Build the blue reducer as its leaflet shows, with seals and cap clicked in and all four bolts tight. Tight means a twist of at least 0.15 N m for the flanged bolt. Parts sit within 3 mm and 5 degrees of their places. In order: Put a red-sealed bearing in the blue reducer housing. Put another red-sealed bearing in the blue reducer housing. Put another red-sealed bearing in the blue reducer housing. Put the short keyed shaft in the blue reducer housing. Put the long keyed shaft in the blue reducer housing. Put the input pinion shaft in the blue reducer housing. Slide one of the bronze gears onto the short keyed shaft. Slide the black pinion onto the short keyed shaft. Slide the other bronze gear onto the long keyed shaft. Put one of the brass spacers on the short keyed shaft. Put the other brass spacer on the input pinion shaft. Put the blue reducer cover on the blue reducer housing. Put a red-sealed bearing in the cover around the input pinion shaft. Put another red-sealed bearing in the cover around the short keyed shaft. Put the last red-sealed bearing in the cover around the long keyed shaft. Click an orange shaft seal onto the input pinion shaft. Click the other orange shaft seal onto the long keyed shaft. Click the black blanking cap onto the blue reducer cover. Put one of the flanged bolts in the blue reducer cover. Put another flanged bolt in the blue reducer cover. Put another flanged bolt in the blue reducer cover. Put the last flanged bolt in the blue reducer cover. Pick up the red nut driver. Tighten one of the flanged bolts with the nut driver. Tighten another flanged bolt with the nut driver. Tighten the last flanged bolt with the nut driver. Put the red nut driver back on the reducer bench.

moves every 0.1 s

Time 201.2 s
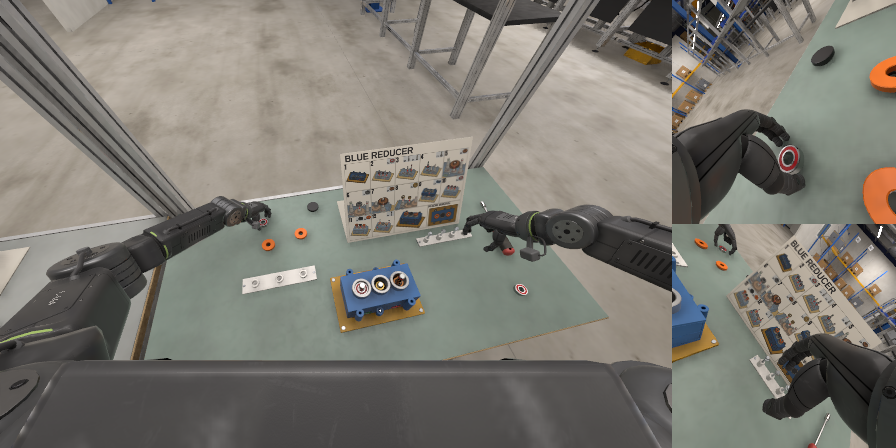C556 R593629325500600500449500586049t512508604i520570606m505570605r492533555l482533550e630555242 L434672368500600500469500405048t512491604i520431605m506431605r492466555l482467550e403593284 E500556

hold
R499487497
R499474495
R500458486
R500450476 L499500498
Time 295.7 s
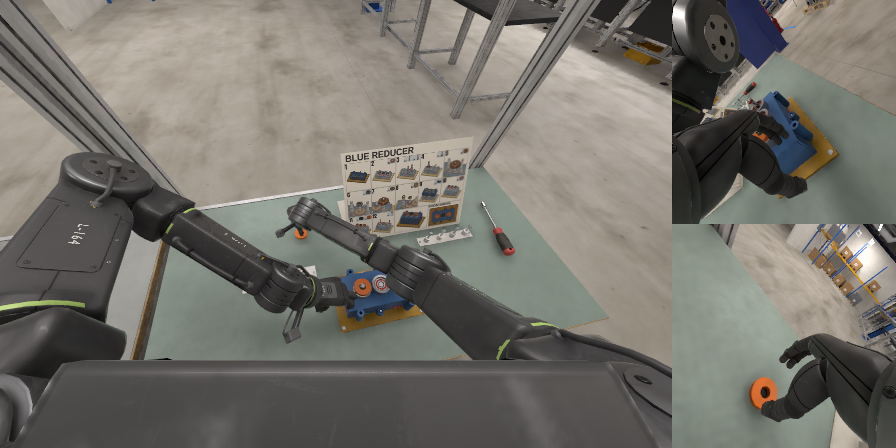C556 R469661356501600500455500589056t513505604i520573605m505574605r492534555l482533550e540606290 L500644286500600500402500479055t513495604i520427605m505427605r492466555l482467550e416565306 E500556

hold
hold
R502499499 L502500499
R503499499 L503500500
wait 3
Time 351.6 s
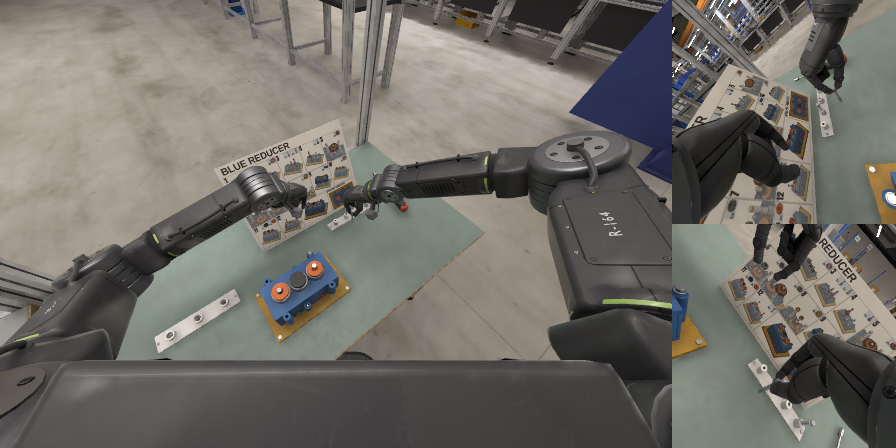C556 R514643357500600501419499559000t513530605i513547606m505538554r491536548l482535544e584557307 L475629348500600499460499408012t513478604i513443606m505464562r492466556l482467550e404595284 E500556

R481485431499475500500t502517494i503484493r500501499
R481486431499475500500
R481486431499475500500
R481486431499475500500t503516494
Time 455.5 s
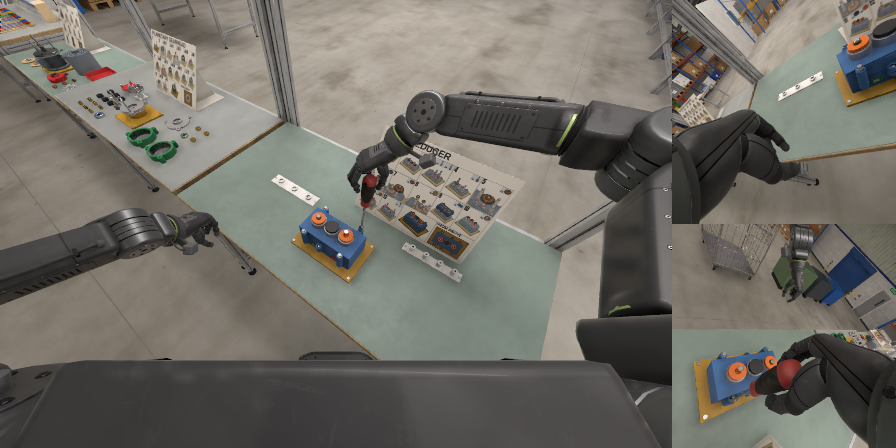C556 R521603346502600500401502489038t512514604i520564605m505564605r492534556l482533550e597545301 L420629325500600500483500401010t513476605i513444606m505463562r491466555l482467550e372559246 E500556

R499499497499433502500t501501500i500499500m500499500e456515526
R499499497499446502500t501505500i500495500m500495500e457502523
R499498498499465501500
R500499498499481500500t500505500i500495500m500495500e478491509
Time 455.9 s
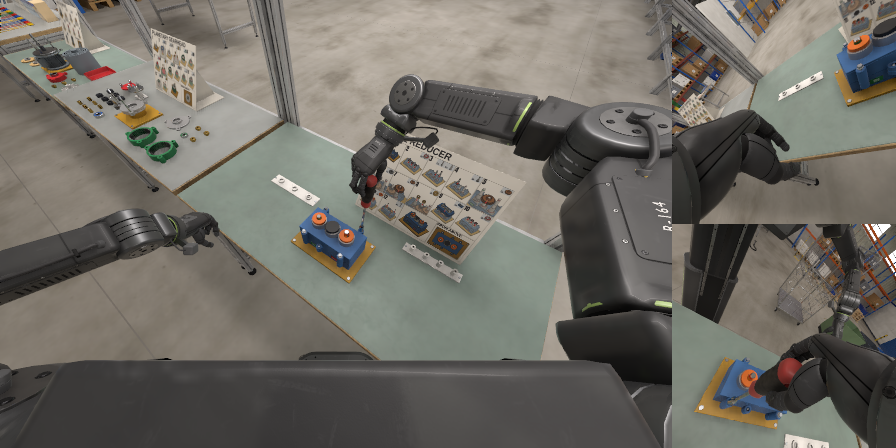C556 R521603346500600500422500438029t513518605i520560605m505560605r492534556l482533550e586548307 L420630325500600500483500401010t513476605i513444606m505463562r491466555l482467550e373559246 E500556

R501499498500490500500t500504500i500495500m500496500
R502499498500510499500t500501500i500495500m500496500
R502499499500535499500t500507498i499497499m500498499r500500499
R502500499501555499500t501518495i499493498m500494498r500500498l501500498
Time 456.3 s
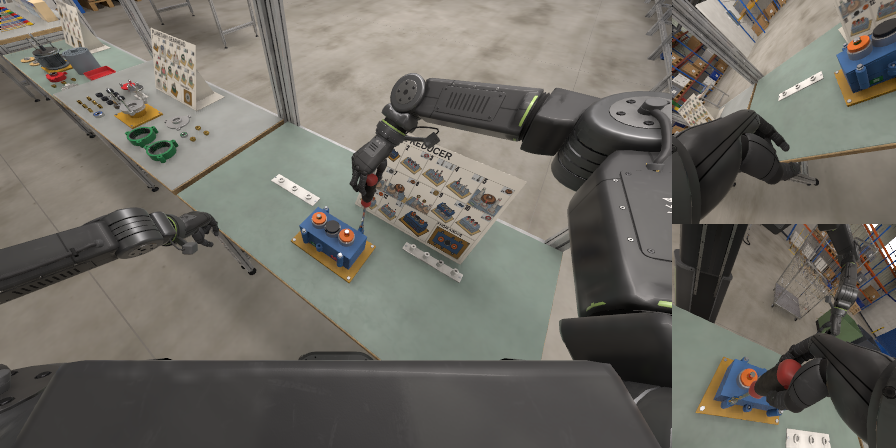C556 R521603346501600500413501451026t512519604i520557605m505557605r492534555l482533550e586545307 L421629325500600500483500401010t513476605i513444606m505463562r491466555l482467550e373559246 E500556

R502499499501566500500t503528490i498489496m500490495r500500497e541481475
R501499498501569501500t503526491i499488496l501500498e532467475
R500499498501569502500t503526491i498486496m500488496r500500498l500500498
R499499498501561502500t503525491r500500498l500500498e495439484
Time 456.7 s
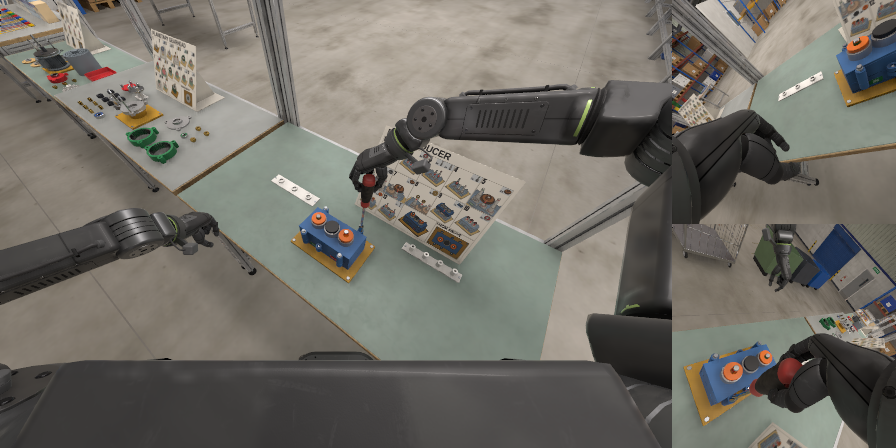C556 R520604347503600500403503525023t512521604i520557605m505557604r492534552l482533547e596536300 L420629325500600500483500401010t513476605i513444606m505463562r491466555l482467550e372559247 E500556

R499498498501549503500r500500498l500500498
R500498498501539502500e460433492
R502499498500534501500r500500498l500501498e462448494
R502500496499534500500e483478498
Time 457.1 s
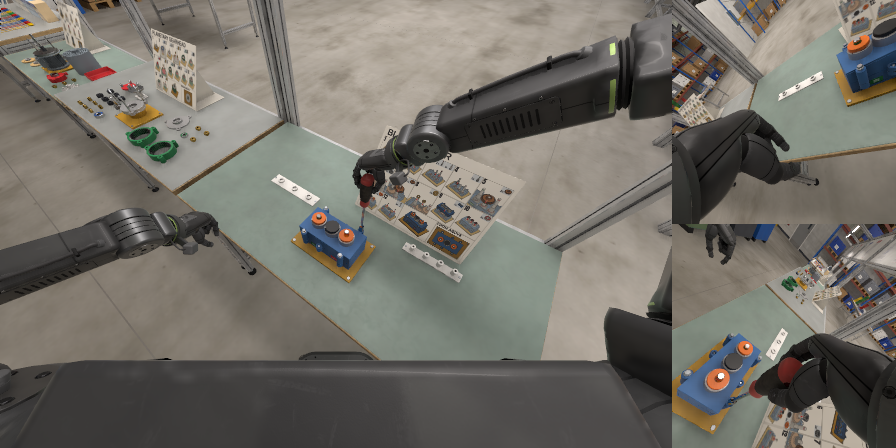C556 R521603346501600500424501566023t512521604i520557605m505557605r492534550l482534545e587516296 L420629325500600500483500401010t513476605i513444606m505463562r491466555l482467550e373559246 E500556

R501500496500544500500e510518505
R501499499501557500500r500501498l500501498e518541513
R503499502503567501500
R502499503503571501500
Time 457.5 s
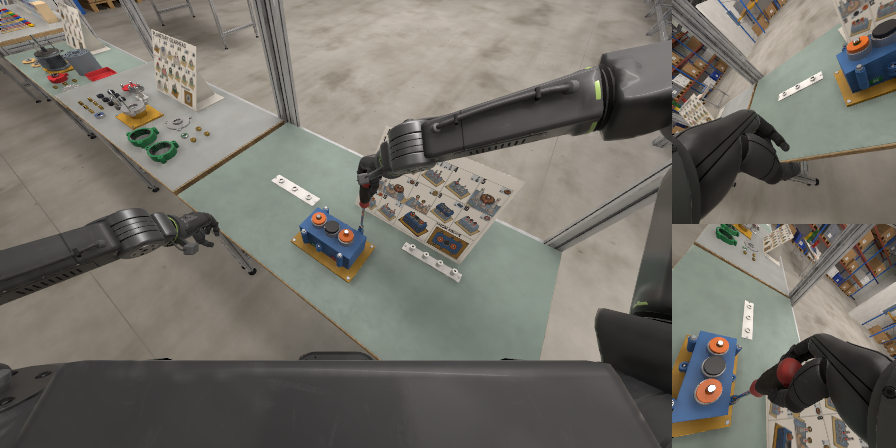C556 R520604346501600498476502597023t512521604i520557605m505557605r492534548l482535543e589523299 L420630325500600500483500401010t513476605i513444606m505463562r491466555l482467550e372559247 E500556

R500499501503572500500e455502522
R499499499502567499500t504524492r500501499e441487518
R499498498502547499500
R500498498501526499500
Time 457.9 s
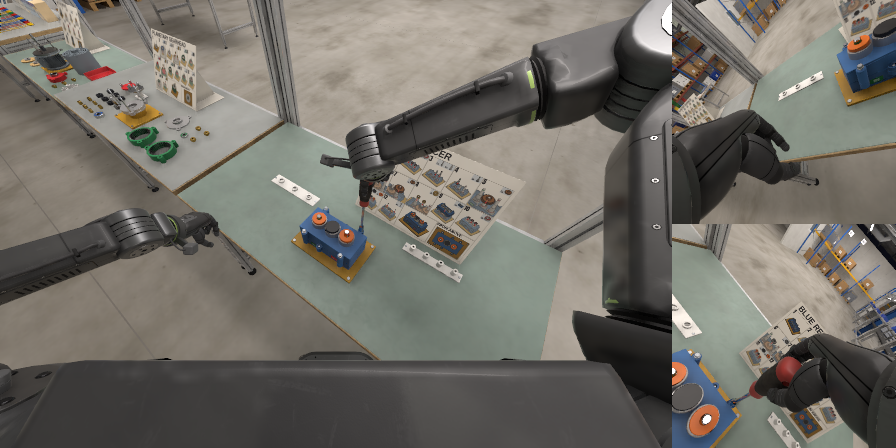C556 R521603346500600500542500591023t514521604i519557605m505556605r492535547l482535543e576522305 L421630325500600500483500401010t513476605i513444606m505463562r491466555l482467550e373559246 E500556

R502499498
Rt502523492i499487496m499490496r499501500
hold
Rt501521494i499488497m500491497
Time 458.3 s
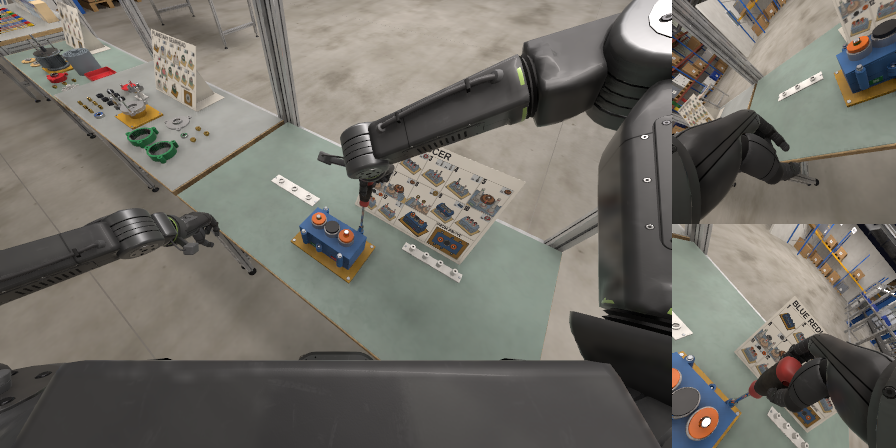C556 R520604346500600500546500589023t514521604i520557605m504556605r491536547l482535543e572521305 L420630325500600500483500401010t513476605i513444606m505463562r491466555l482467550e372559246 E500556

R500499498500499499500t500510498i499494499m500496499
R500499499500497500500t500499500i499500500m501500500r501500500
R501500499500495500500i499501500m500501500e502497498
R502500499500494500500t500499500i500502500m500502500
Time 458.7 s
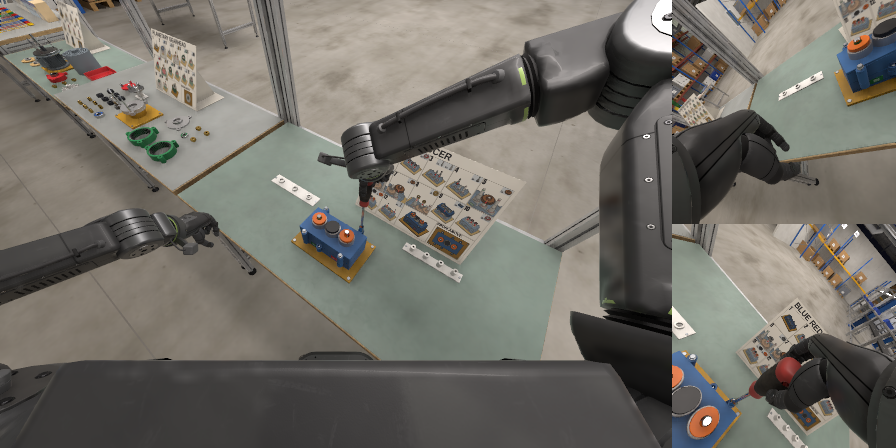C556 R521603346500600500543500590027t514519604i519559606m505558605r492536547l482535543e573521305 L421630325500600500483500401010t513476605i513444606m505463562r491466555l482467550e373559246 E500556

R502500499500482500500t500499500i500502500m500502500
R501499498500463500500t500497500i500503500m500503500e532507492
R501499498500447500500t500495500i500505500m500505500r499500502l500499501e550515487
R502499498500437501500t499496500i500503500r499499503l500498505e557524484
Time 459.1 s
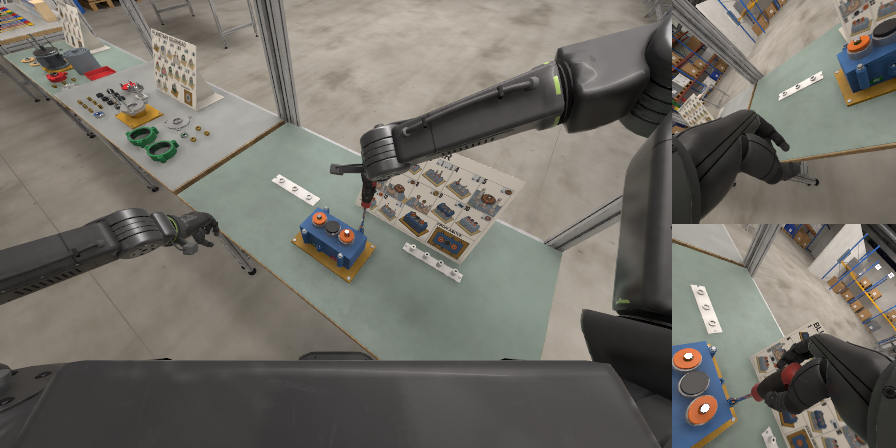C556 R520603346501600499513500599033t514516604i520563606m505561605r492536547l482535543e581522303 L421630325500600500483500401010t513476605i513444606m505463562r491466555l482467550e373559246 E500556

R502499498500434501500t499498500r500497504l500499503e555526482
R503500498500433501500r500499505l500500502e544522483
R502500499500435501500m500501500l501500501
R501499500501439502500r500501503e520516492
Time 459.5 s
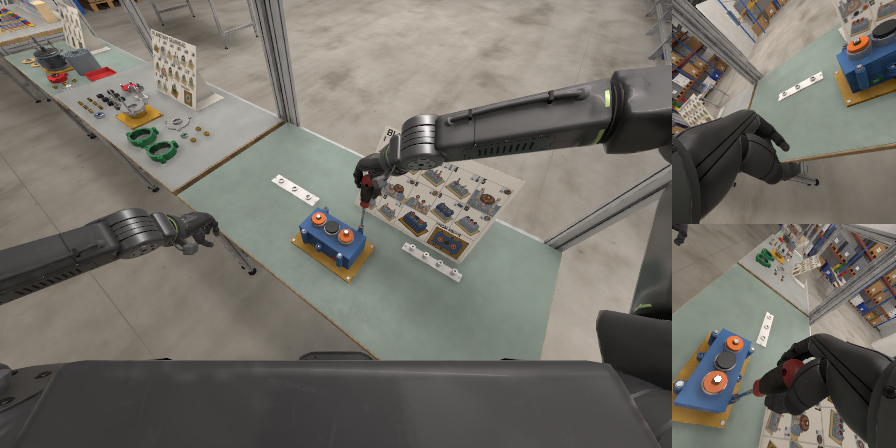C556 R520604345503600498435503576037t513514604i520564606m505564605r492534553l482533547e595529298 L420630325500600500483500401010t513476605i513444606m505463562r491466555l482467550e372559246 E500556

R500497502501443503500r500500502l500500501
R499497502501443503500l500500501
R500498501500441502500l500500501
R501498499499437502500l500500501
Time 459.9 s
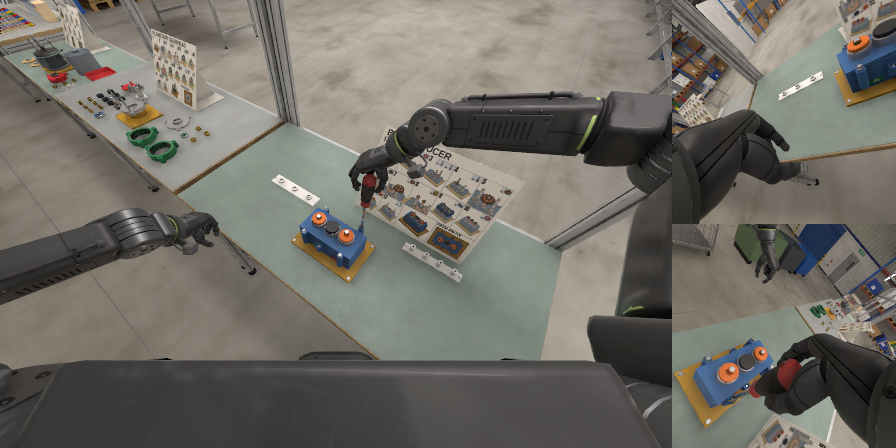C556 R521604347503600500402503522037t513514604i520564606m505564605r492534555l482533548e599539298 L420630325500600500483500401010t513476605i513444606m505463562r491466555l482467550e372559246 E500556

R500499498499435503500r500500501l500500501e476535521
R499499498499433503500l500500501
R498499497499435502500t500502500i500496500m500498500l501500502e455513526
R499498498499450501500t500505500i500494500m500495500e458501522
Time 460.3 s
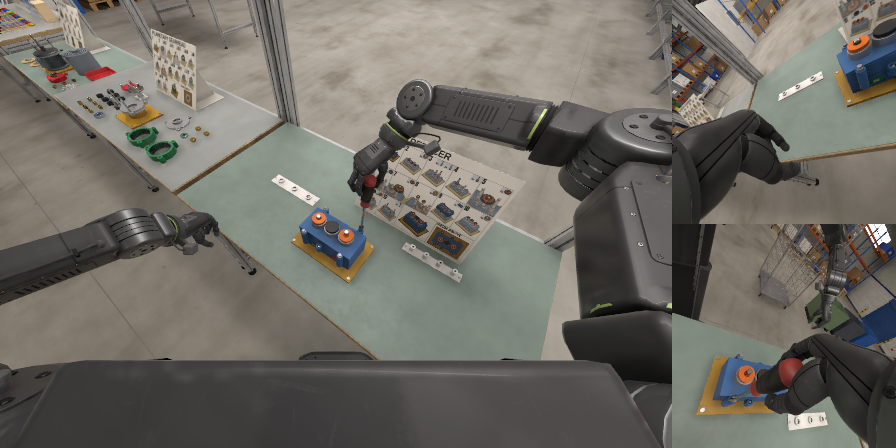C556 R521604346501600501413501451035t513515604i520562606m505563605r492534556l482533550e590549305 L420630325500600500483500401010t513476605i513444606m505463562r491466555l482467550e372559246 E500556

R499498498499468501500i500493500
R501498498499483500500t500505500i500494500m500495500e481494508
R502499498500493500500t500504500m500495500
R502499498500515499500i500496499m500499500e509492495
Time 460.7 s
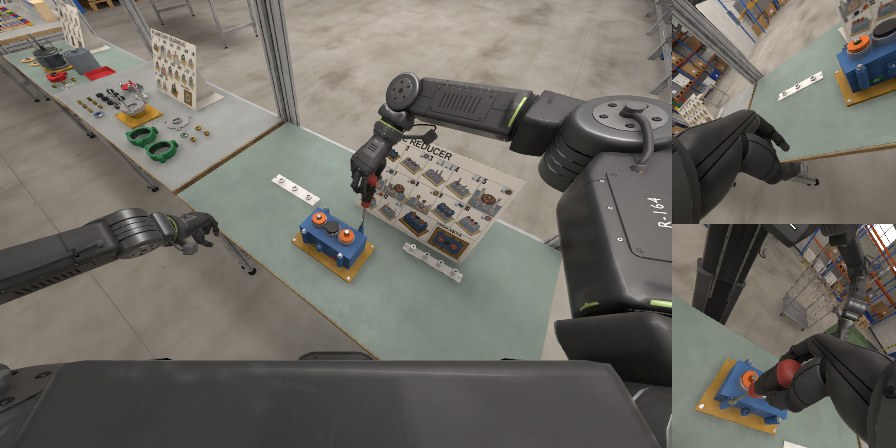C556 R520603346500600500424500435026t513518605i520557606m505557605r492534556l482533550e583547308 L420629325500600500483500401010t513476605i513444606m505463562r491466555l482467550e373559246 E500556

R502500499500539499500t501514497i499491497m500495498r500500498l500500498
R502499499500558500500t502524493i498487496m500491496
R502499498501567500500t503526490i498486495m500490495r500500497l500500498e541479474
R501499498501570501500t504527490i498483495m500489496l500500498e530465475
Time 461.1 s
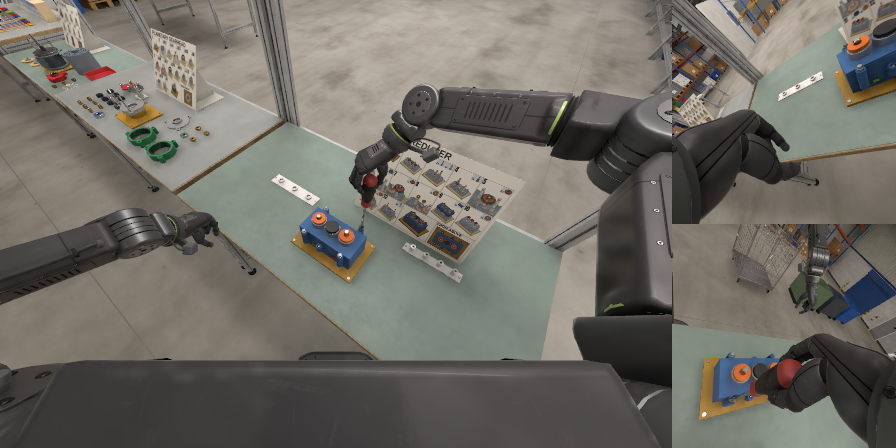C556 R521604346503600500401503490023t512521604i520556606m505556604r492534553l482533548e593543303 L420629325500600500483500401010t513476605i513444606m505463562r491466555l482467550e372559246 E500556

R500499498501569502500r500500498
R499499498501559502500t504526491r500500498l501500498e491437485
R499499498501547502500t504524492i497484495r500500498
R501499498501538502500t504521493i497486495m499492497r500500498l500500498e458434493
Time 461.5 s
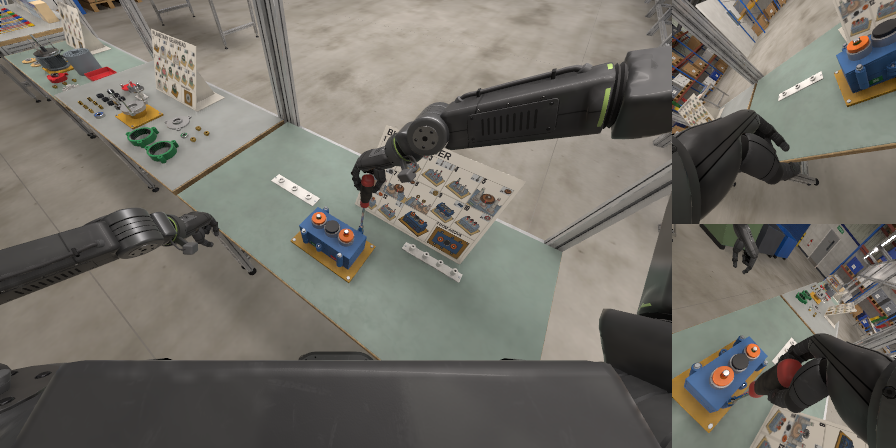C556 R520603347501600500415501552023t512520604i521556606m505556604r492534551l483533546e593525298 L420629325500600500483500401010t513476605i513444606m505463562r491466555l482467550e372559247 E500556

R502499497500533501500t504518495i498488496m499494498r500500498l500500498e465453495
R502500496499535500500t503516496i498489497r500500498e490488499
R501500497500546500500t503515496m500495499r500501498l500501498e513526507
R502499500502559500500e516543514
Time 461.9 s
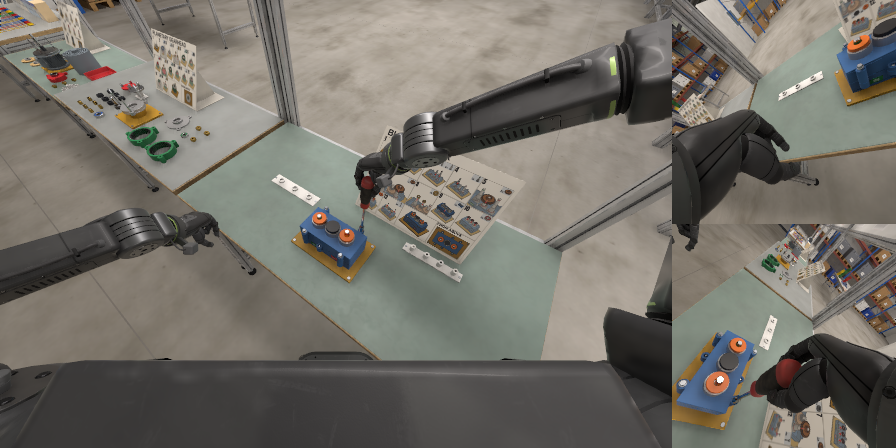C556 R520604345502600498445503583023t513520604i520556606m505555604r492534548l482534543e588517297 L421630325500600500483500401010t513476605i513444606m505463562r491466555l482467550e373559247 E500556

R503498503503568501500t503517496r500501499
R502498503503572501500t503521494i498487496m500494498l500501499e470518523
R500499500502572500500r499501499e450499522
R498499498502563499500e442486517
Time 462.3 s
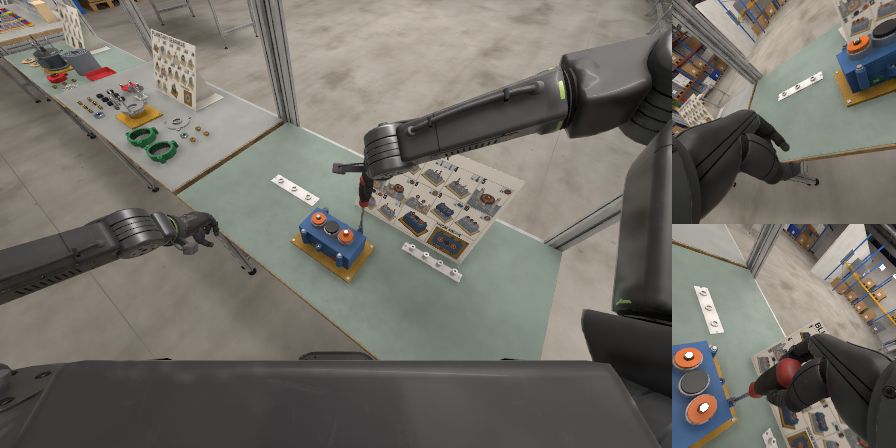C556 R520604346499600499520501598023t513520604i520556606m505555605r491535547l482535542e583524303 L420629325500600500483500401010t513476605i513444606m505463562r491466555l482467550e372559246 E500556

R499498497502542499500t503520494
R500499497501522499500
R503499498t503518495i498488496m500495498
Rt502514497i499490497m500497499
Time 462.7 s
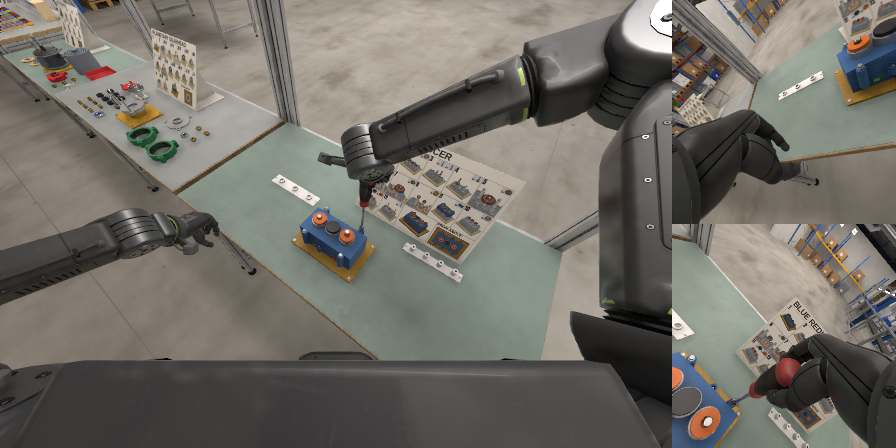C556 R521604346500600500546500589023t513520604i520556606m505555605r491536547l482535542e573521305 L421630325500600500483500401010t513476605i513444606m505463562r491466555l482467550e373559246 E500556

hold
Ri499489497
hold
R500499499500499500500t501509498i499494498m500498499
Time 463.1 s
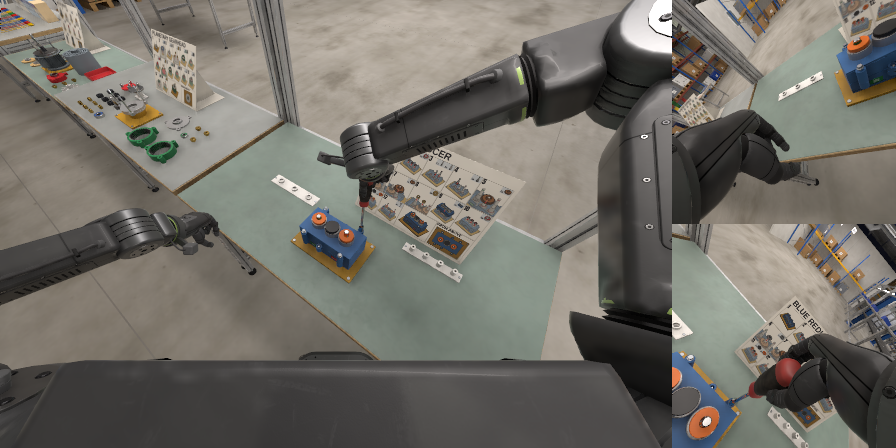C556 R520604346500600500546500589024t513520605i521556606m505555605r491536547l482535542e573521305 L420630325500600500483500401010t513476605i513444606m505463562r491466555l482467550e373559246 E500556

R501499499500497500500t500502500i500499500m500499500
R502499499500496500500t500499500i500501500m500501500
R502500498500495500500t500499500i500501500m500502500
R501500498500487500500t500498500i500502500m500502500
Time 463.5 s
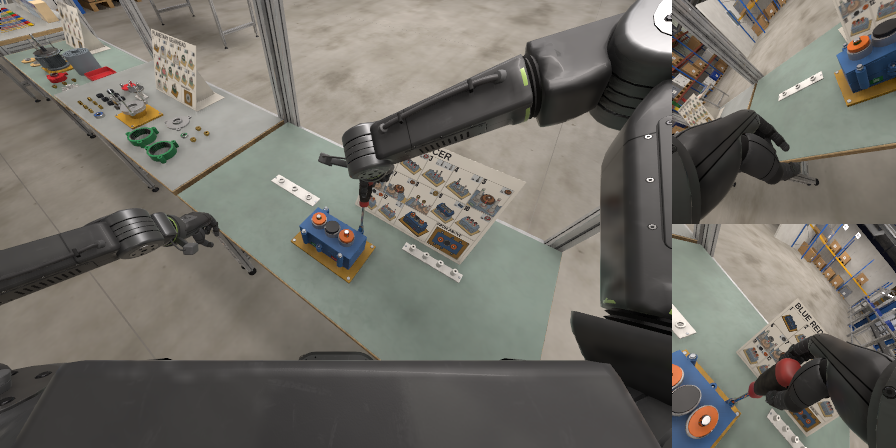C556 R521604346500600500542500591027t513518605i521558606m505557605r491536547l482535542e573521305 L420630325500600500483500401010t513476605i513444606m505463562r491466555l482467550e373559246 E500556

R501500499500469500500t500498500i500503500m500503500
R501500499500451500500t500495500i499507500m500506500r500500501l500499502e542510488
R502499499500440501500t500497499i499505499r501497503e554518484
R502499498500435501500r500499505l501498505e555523482
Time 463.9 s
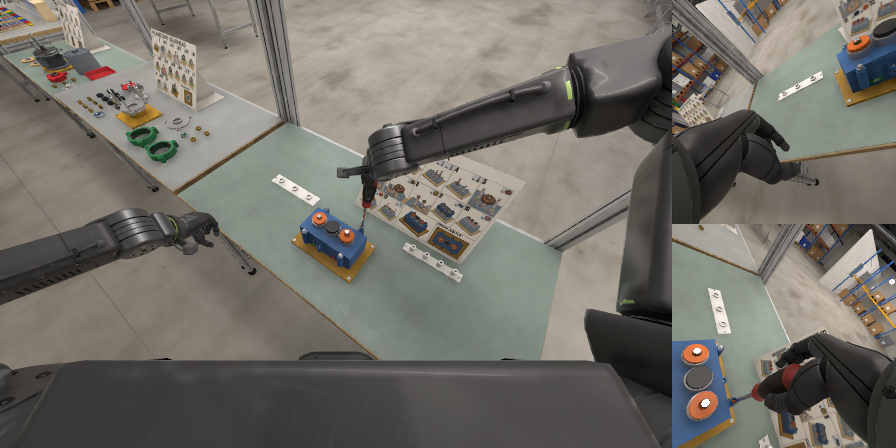C556 R520604346501600499491501600037t513514604i520564605m505563605r492534549l482534544e584523302 L421630325500600500483500401010t513476605i513444606m505463562r491466555l482467550e373559246 E500556

R502499498500433501500l500500503e548524482
R502499498500434501500r500500502l500500502
R501499500501438502500r500500502l500500501e523515490
R500497501501442502500l500500501
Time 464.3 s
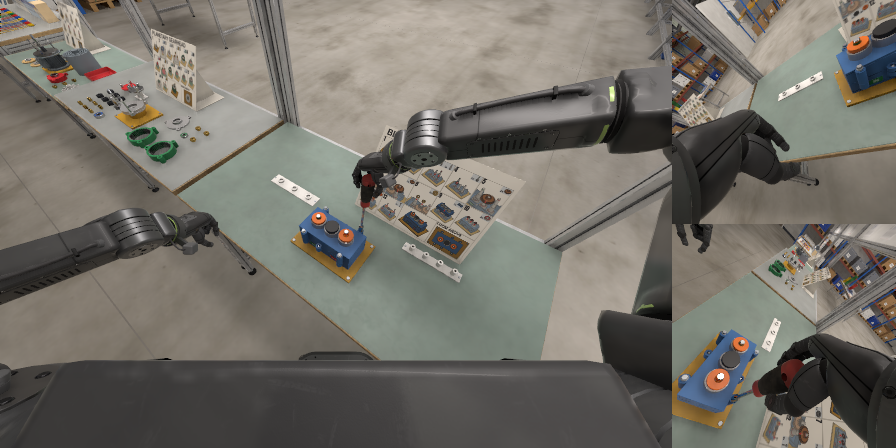C556 R521604346502600498427503568037t513514604i520564605m505564605r492534553l482534547e596529297 L420629325500600500483500401010t513476605i513444606m505463562r491466555l482467550e372559246 E500556

R500498502501443503500r500500502l500500501
R500498501500442503500r500500502l500500501
R500499499499438503500l500500501
R500498498499436503500
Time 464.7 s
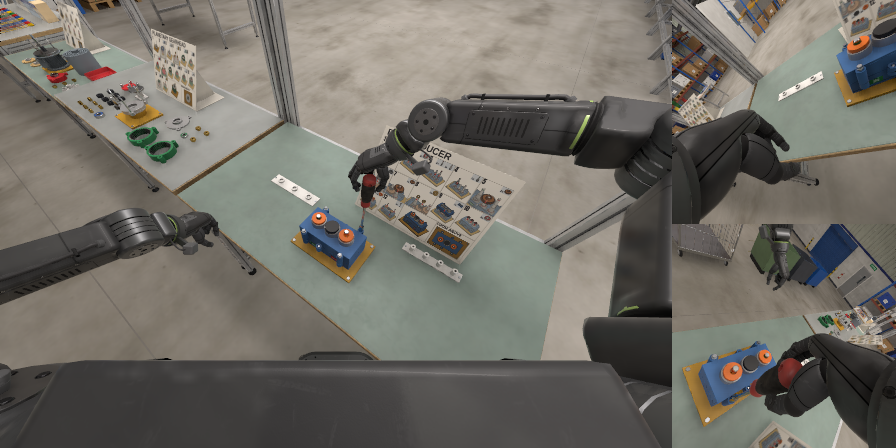C556 R521604347503600500400503510037t513514604i520564605m505564605r491534555l481534549e599542299 L420629325500600500483500401010t513476605i513444606m505463562r491466555l482467550e372559246 E500556

R499498498499433503500l501500501e467530524
R499499498499433502500l501499501e456515526
R499499498499444502500t500505500i500494500m501495500l501499501e456502523
R499498498499463501500t500510500i500490500
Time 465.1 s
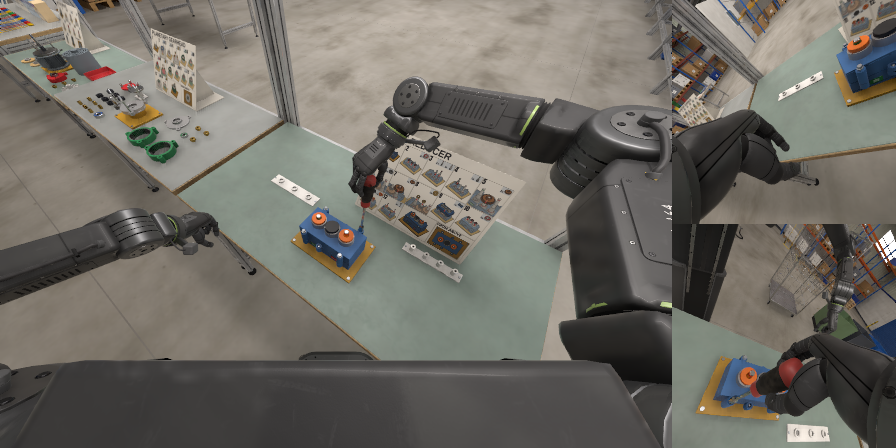C556 R521604346500600500417500444032t513516604i520561605m505561605r492534555l482533550e588548306 L420629325500600500483500401010t513476605i513444606m505463562r491466555l482467550e373559246 E500556

R500498498500480500500i500496500m500495500e479492509
R501498498500489500500t500498500i500501500m500495500
R502499498500507500500t500504499i499495499m500498499e501490499
R502500499500532499500t501515497i499489498m500494498r500500498l500500498
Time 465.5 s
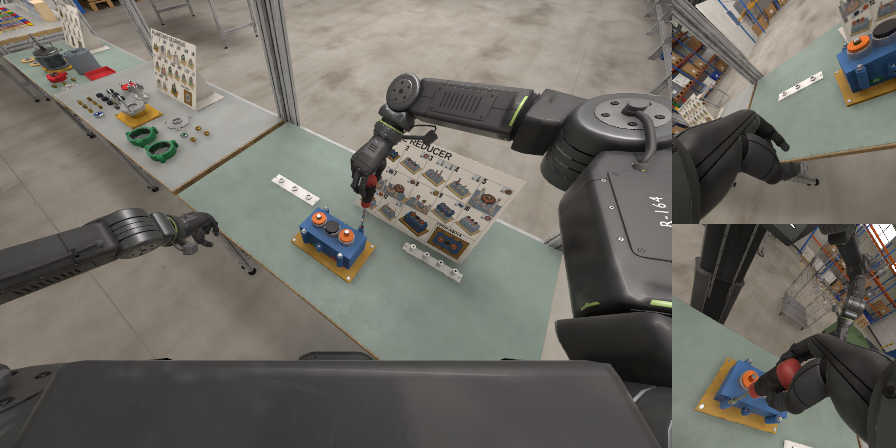C556 R520603346500600500424500435029t513517604i520560605m505557605r492534555l482533550e583546308 L420629325500600500483500401010t513476605i513444606m505463562r491466555l482467550e373559246 E500556

R501499499500553499500t501520495i499489498m499494497
R501499498501564500500t502520495m499493498r500500497l501500498
R502499498501568501500t503522493i498488497m500492497l501501498
R501499498501570501500t504524492i498487496m500491496r500500498e519457478
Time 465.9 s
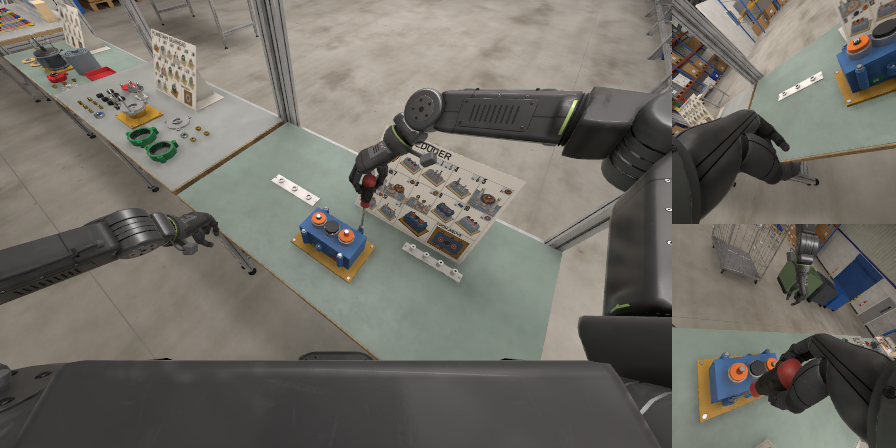C556 R521604347503600500400503503025t511520604i521559605m505557604r492534552l483533547e595540302 L420629325500600500483500401010t513476605i513444606m505463562r491466555l482467550e372559246 E500556

R500499498501562502500t505525492i498486496m500490496r500500498l500500498
R499499498501550503500r500500498l500500498e481437489
R499499498501539502500r500500498
R501499498500532501500e459444494
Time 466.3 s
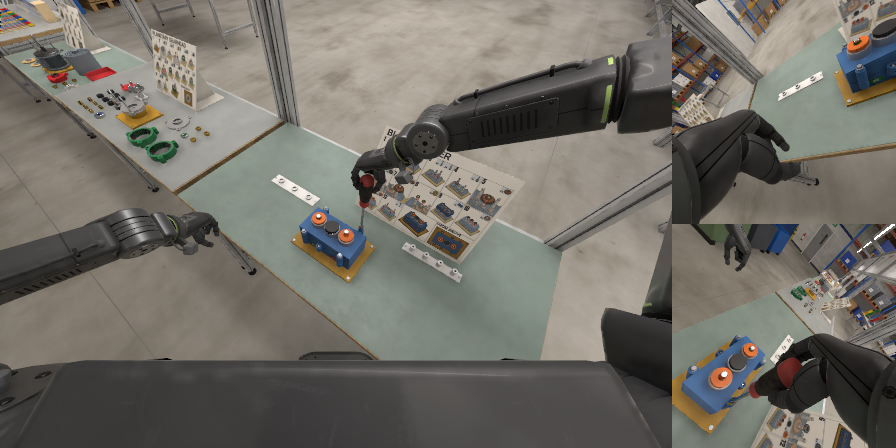C556 R520604347501600500418501557025t511520604i521559605m505556604r492534550l482533545e591522297 L420630325500600500483500401010t513476605i513444606m505463562r491466555l482467550e372559247 E500556

R502499498500529500500r500501498l500501498e473466496
R502499498500521501500
hold
Rt506522493i497487497m499492498r500501499l500501499
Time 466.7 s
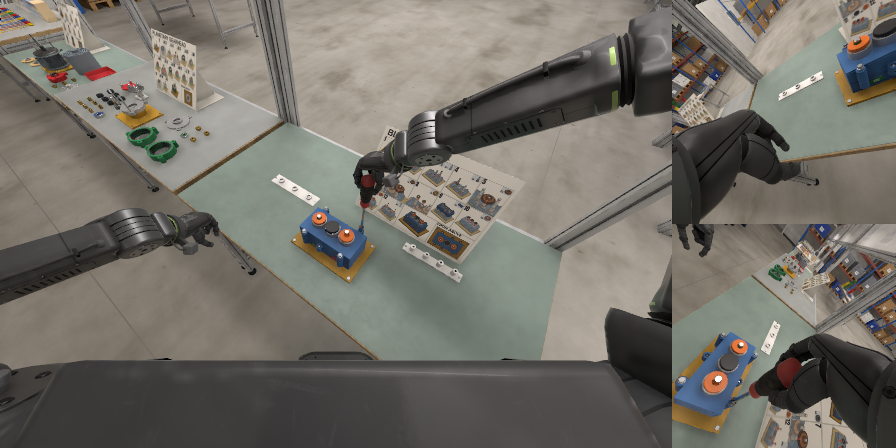C556 R521604346500600500432501573025t511520604i521559605m505556604r492535548l482534543e586514296 L420630325500600500483500401010t513476605i513444606m505463562r491466555l482467550e373559247 E500556

Rt506518495i497489497m500494498
Rt506521493i497487496m500492497r500501499
R500499498t506524492i498486496m500491496
R500499498500501500500t506527490i498484495m499490496
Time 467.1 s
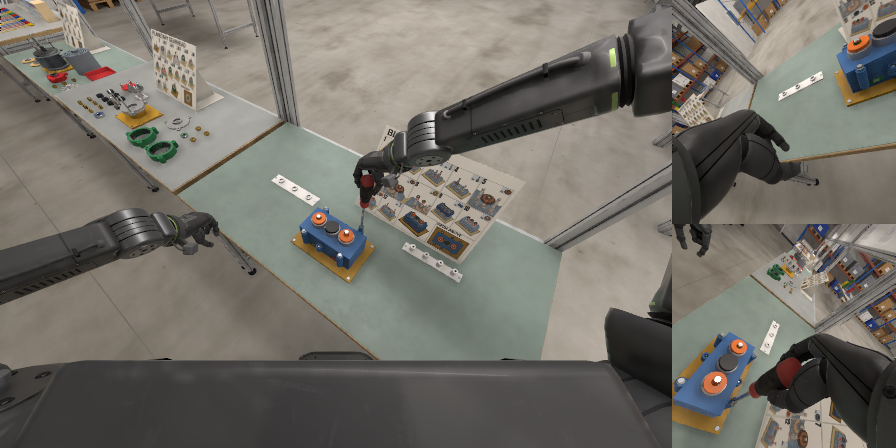C556 R520604346500600500432500573025t512520604i520559605m505556604r492536547l482535542e586514296 L420630325500600500483500401010t513476605i513444606m505463562r491466555l482467550e373559246 E500556

R501500498500511500500t506529488i498483494m499488495e509512502
R501500498500523500500t506530488i498482494e518527505
R501499499501534500500t505528490i498483495m500489496e521538509
R501499500501539500500e515542512
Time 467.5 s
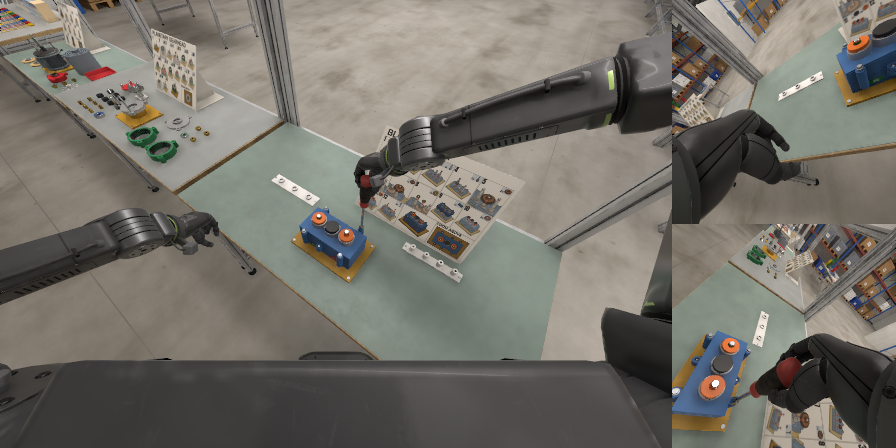C556 R520604346501600499452501588025t511521604i521559605m504556604r492536547l482535542e590520297 L420629325500600500483500401010t513476605i513444606m505463562r491466555l482467550e372559247 E500556

R502499501502533500500t506529488i497482494
R501499500501521500500
R501499499501510500500t508528489i497483495
hold
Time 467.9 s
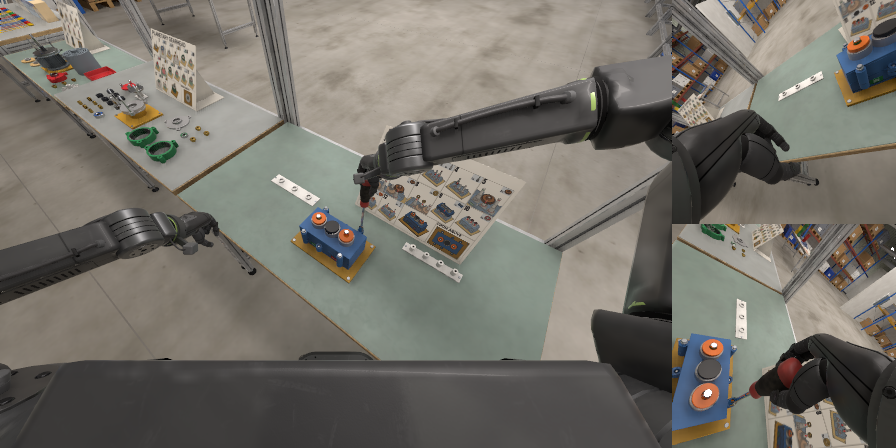C556 R520603346500600500474500596024t509521604i521559605m505557605r492536547l482535542e591527300 L420629325500600500483500401010t513476605i513444606m505463562r491466555l482467550e373559246 E500556

hold
Rt510527489
hold
hold
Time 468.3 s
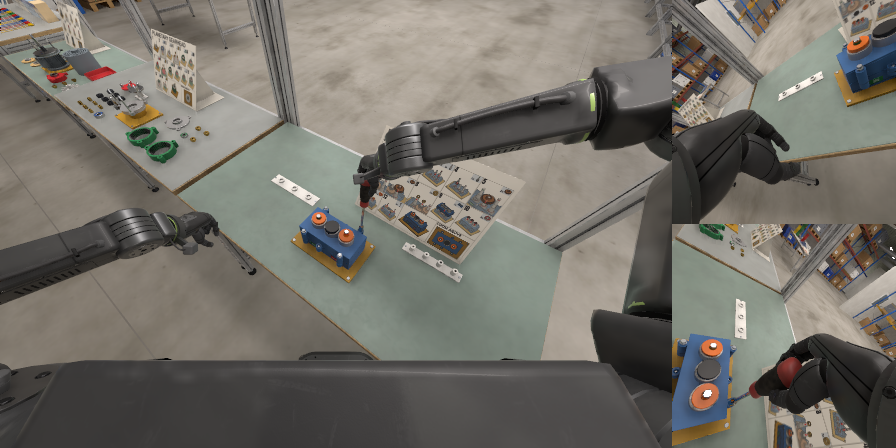C556 R520603346500600500474500597025t511521604i520559605m505557605r492536547l482535542e591527300 L420629325500600500483500401010t513476605i513444606m505463562r491466555l482467550e372559246 E500556

Rt509526490
hold
hold
hold
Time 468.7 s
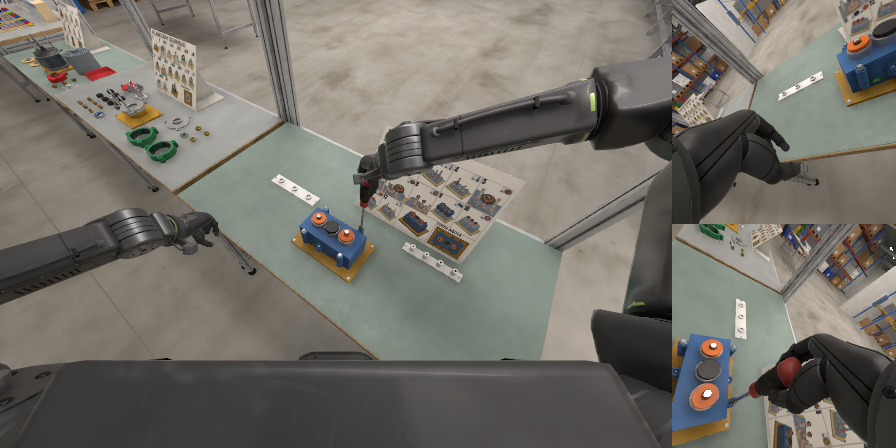C556 R520603346500600500474500597025t512521604i520559605m505556605r492536547l482535542e591527300 L420629325500600500483500401010t513476605i513444606m505463562r491466555l482467550e373559246 E500556

R502499499500512500500
R501499499500523500500
R501499499500531500500
R500499499501532500500
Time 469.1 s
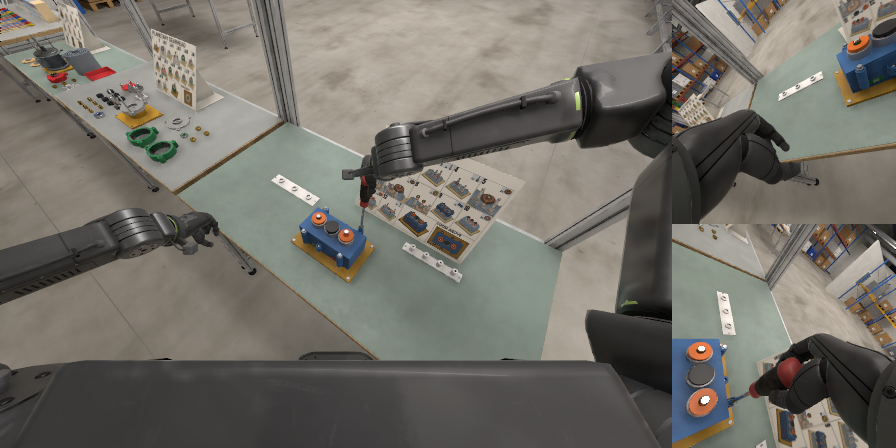C556 R521603346500600500493500600025t511521604i520559605m505556605r492536547l482535542e588528302 L420629325500600500483500401010t513476605i513444606m505463562r491466555l482467550e372559246 E500556

R500499499501525500500
R500499498501516500500
R501499498t511526491i497484495m500490496
hold
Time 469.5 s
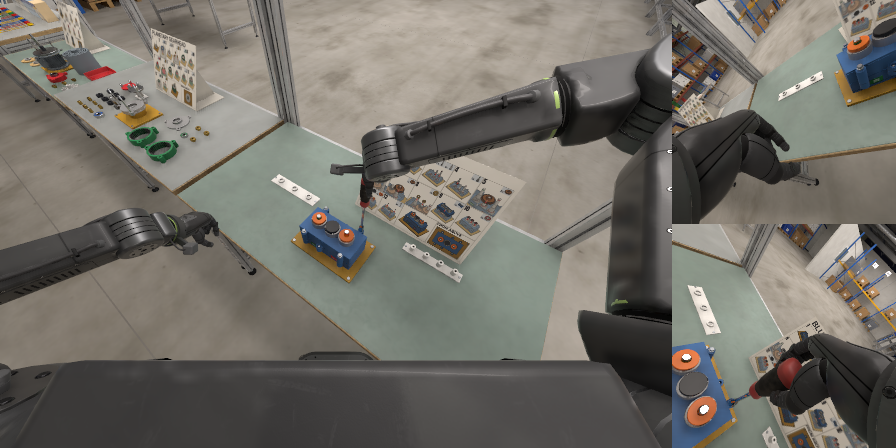C556 R521603346500600500515500599025t509520604i520559605m505557605r492536547l482535542e584528304 L420629325500600500483500401010t513476605i513444606m505463562r491466555l482467550e373559246 E500556

hold
Rt513526491i497485496
hold
hold
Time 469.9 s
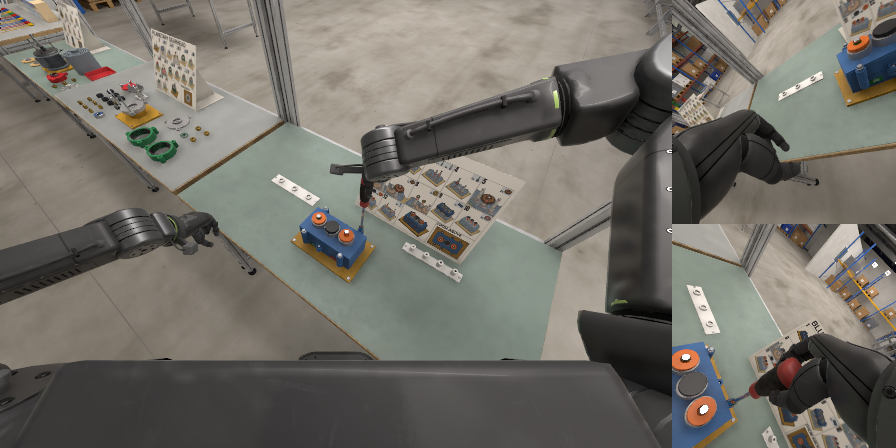C556 R521603346500600500515500599025t510520604i520559606m505557605r492536547l482535542e584528304 L420629325500600500483500401010t513476605i513444606m505463562r491466555l482467550e373559246 E500556

hold
Rt512525491
Rm500491496
Rt512524491
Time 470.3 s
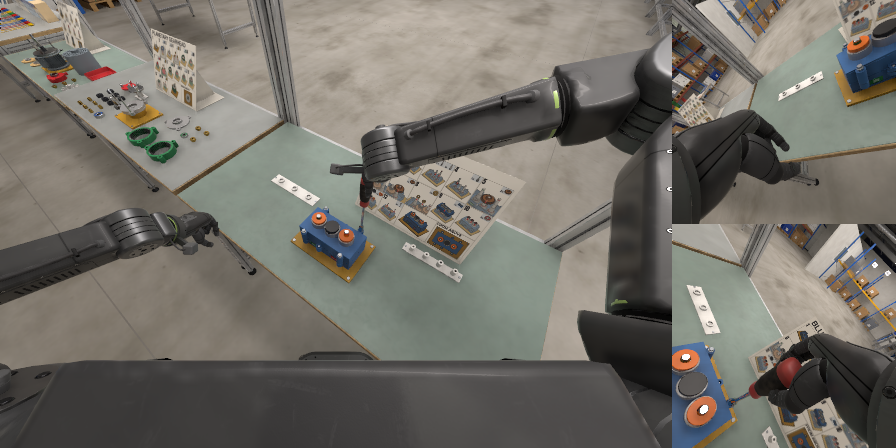C556 R521603346500600500515500599025t511520604i520559606m505557605r492536547l482535542e584528304 L420629325500600500483500401010t513476605i513444606m505463562r491466555l482467550e373559246 E500556

R501499499500504500500
R501499499500512500500t511525491i497484495e485494504
R501499499500520500500t511526490m499490496e474484504
R500499499500525500500e465477504
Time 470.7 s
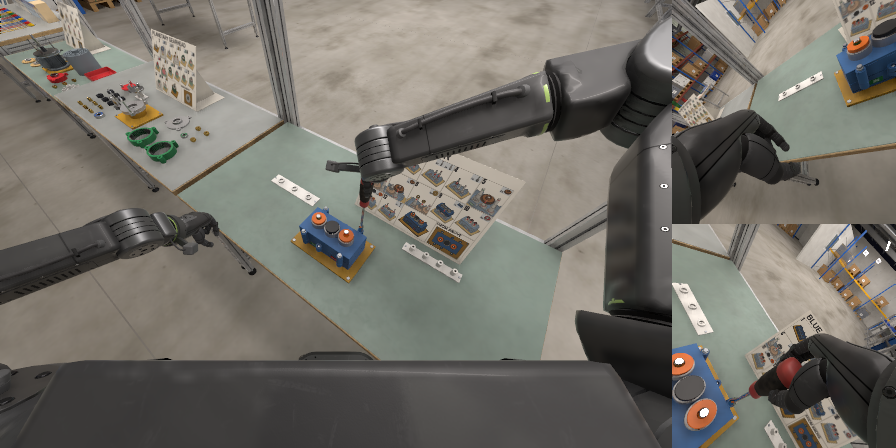C556 R521604346500600500527500596025t511520604i520559605m505557604r492536547l482535542e581526305 L420629325500600500483500401010t513476605i513444606m505463562r491466555l482467550e372559246 E500556

R500499499500524500500e464476502
R500499499500518499500t513528489i498483494e471481501
R501499499500511499500m500489496
R502499499
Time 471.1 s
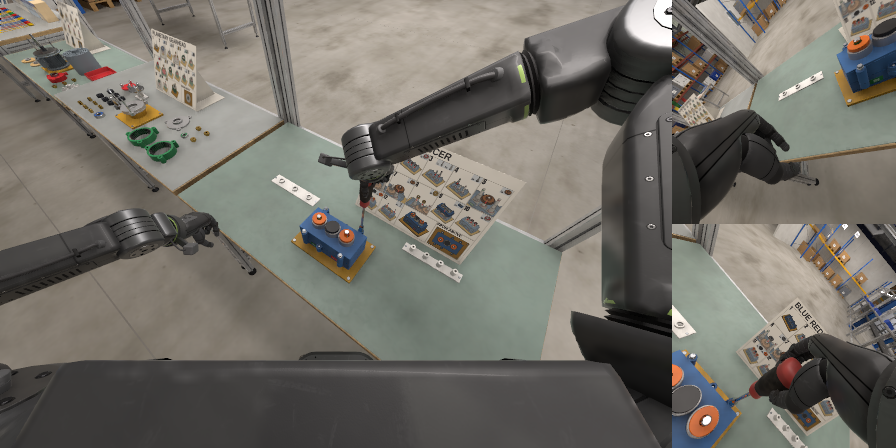C556 R521604346500600500544500590025t510520604i521559605m505557605r492536547l482535542e572520305 L420630325500600500483500401010t513476605i513444606m505463562r491466555l482467550e373559246 E500556

R502499499500503500500e494498500
Re496498500
R501499499
hold
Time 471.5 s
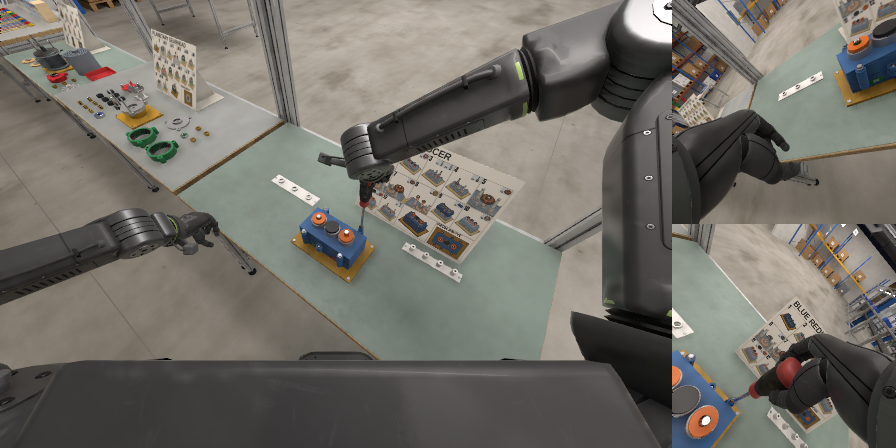C556 R521604346500600500545500589025t511520604i521559605m506557605r492536547l482535542e571519305 L420630325500600500483500401010t513476605i513444606m505463562r491466555l482467550e373559246 E500556

hold
Rt515528489
hold
hold
